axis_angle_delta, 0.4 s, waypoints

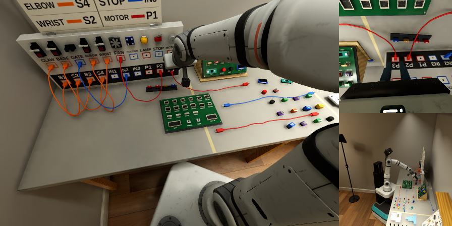R 457 330 116, 51 35 -79, -58 82 -1, 22. Base. Head 21 56. Camera -10 175 498, 52 20 -83, 36 -93 0

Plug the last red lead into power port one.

position: -7.4 -8.7 6.4; rotation: -0.11 0.04 0.99 27.7
base: 0.0 0.0 0.0
head: -0.1 0.0
